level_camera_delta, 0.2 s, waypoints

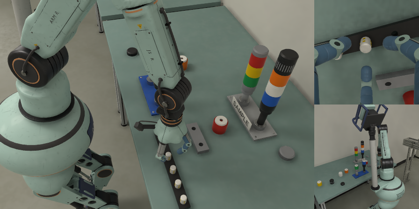R 44 751 513, -1 100 0, 51 0 86, 50, tips 0 -32 147, 29 17 147, -29 17 147. Base. Camera 804, 1 73 69, 100 -1 0

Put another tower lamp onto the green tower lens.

R501516500500500500481t500510498i490494498m510494498 B500500500
